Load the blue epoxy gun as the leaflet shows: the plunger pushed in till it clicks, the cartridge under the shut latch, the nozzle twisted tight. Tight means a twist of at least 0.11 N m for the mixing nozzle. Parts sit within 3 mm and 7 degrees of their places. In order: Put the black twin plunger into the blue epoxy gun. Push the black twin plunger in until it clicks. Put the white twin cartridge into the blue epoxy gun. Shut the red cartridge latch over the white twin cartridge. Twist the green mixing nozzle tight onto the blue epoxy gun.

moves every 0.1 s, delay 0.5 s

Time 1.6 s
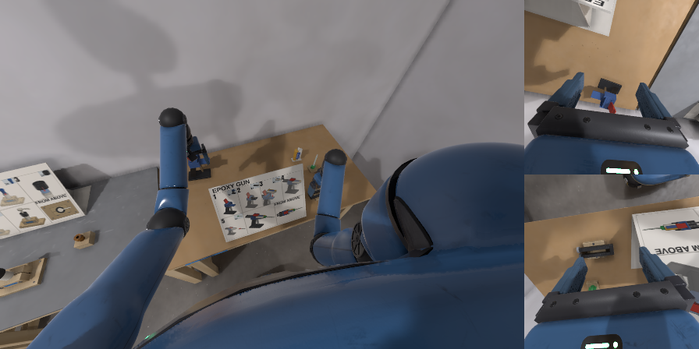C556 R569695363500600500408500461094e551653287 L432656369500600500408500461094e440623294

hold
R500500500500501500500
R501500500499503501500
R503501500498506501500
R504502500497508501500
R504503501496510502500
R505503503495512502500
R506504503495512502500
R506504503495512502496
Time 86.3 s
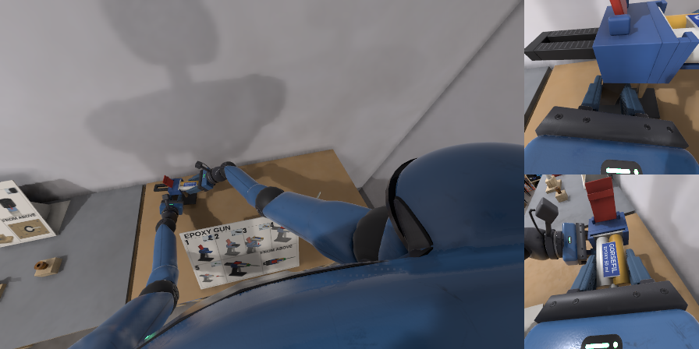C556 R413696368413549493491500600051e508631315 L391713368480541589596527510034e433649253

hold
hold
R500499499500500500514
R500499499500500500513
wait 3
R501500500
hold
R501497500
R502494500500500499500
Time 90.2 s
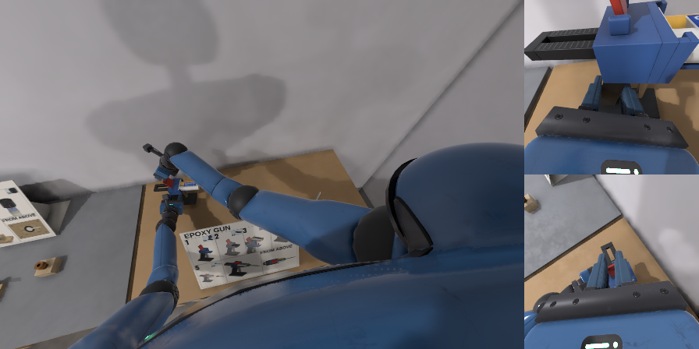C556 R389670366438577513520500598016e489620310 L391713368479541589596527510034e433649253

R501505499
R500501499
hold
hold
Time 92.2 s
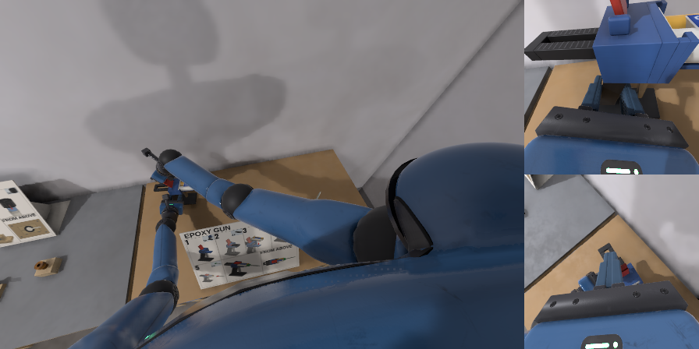C556 R387675366441579519530500595000e486617309 L391713368479541589596527510034e433649253

R506501500
R506501500
R506501500
R506501499
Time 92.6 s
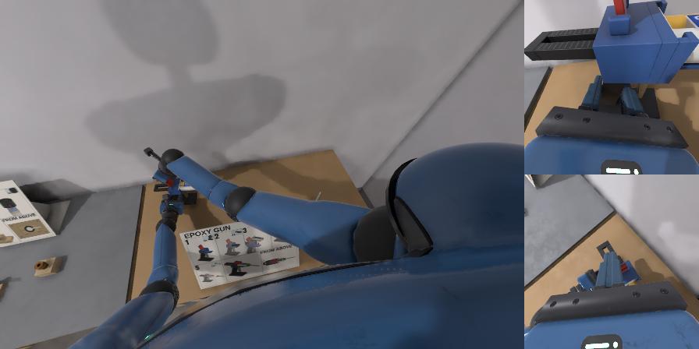C556 R389675366441579519530500595000e488620309 L391713368479541589596527510034e433649253

R506500499
R506501500
R505501501
R505501500
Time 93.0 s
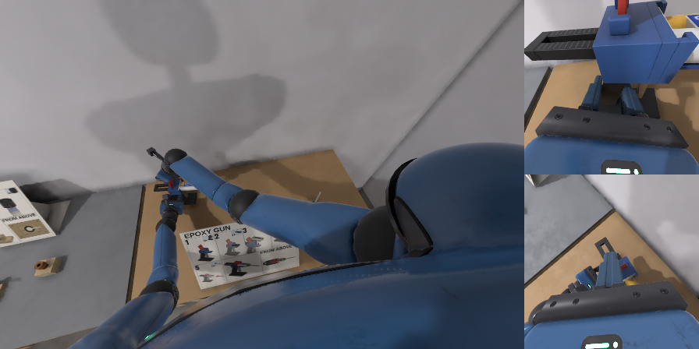C556 R392675367441579519530500595000e491623308 L391713368480541589596527510034e433649253

R506501500
R506502500
R506502499
R505502500
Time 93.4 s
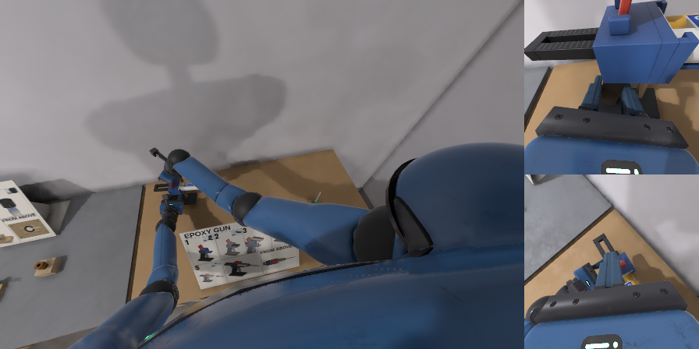C556 R394676367441579519530500595000e492625307 L391713368479541589596527510034e433649253

R504503501
R504503500
R504503500
R504503500
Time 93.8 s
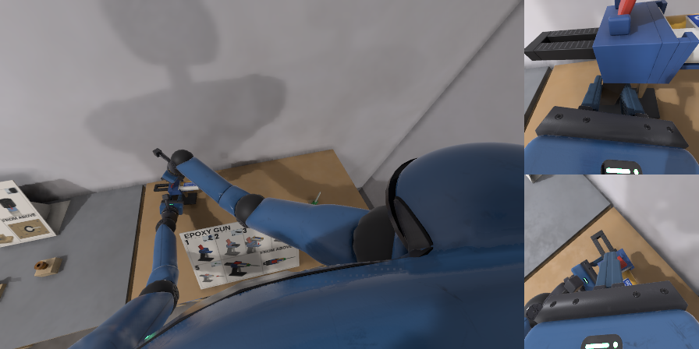C556 R397677367441579519530500595000e494627307 L391713368480541589596527510034e433649253

R504503500
R503503500
R503502500
R503502499
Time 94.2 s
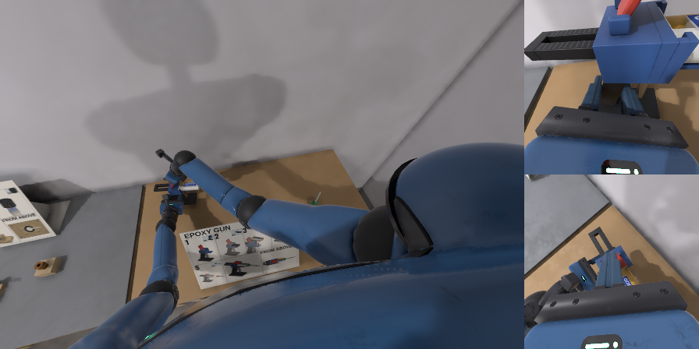C556 R399678367441579519530500595000e496628306 L391713368480541589596527510034e433649253

R503503499
R503503499
R503503499
R503503500
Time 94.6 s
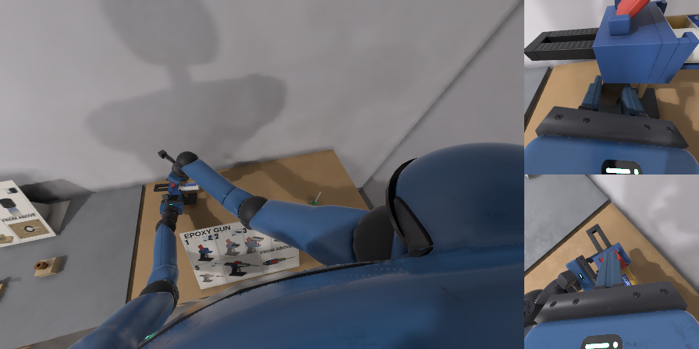C556 R400680367441579519530500595000e497629306 L391713368479541589596527510034e433649253

R503503500
R502504499
R502504499
R501504500
